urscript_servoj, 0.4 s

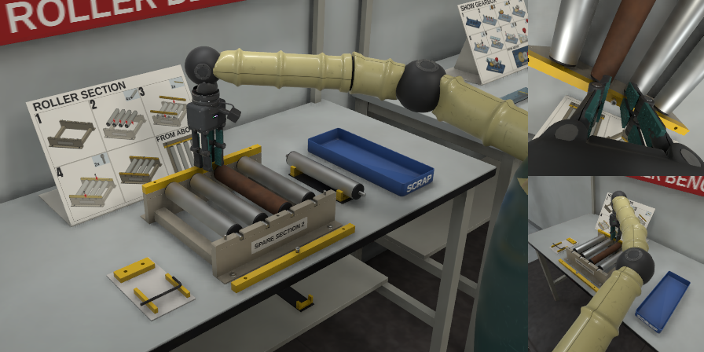R joints 103 -15 86 47 -76 -93 -141, 807 355 117, 0 0 -100, -40 92 0, 28. Torso joints 505. Camera -442 853 783, 78 -41 -47, -46 -89 -1
servoj([1.8012, -0.2598, 1.4994, 0.8251, -1.3186, -1.6225, -2.4646])
rq_move(192)
set_torso([0.505])

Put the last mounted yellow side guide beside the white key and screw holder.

servoj([1.8184, -0.2753, 1.4586, 0.7956, -1.2772, -1.6083, -1.7089])
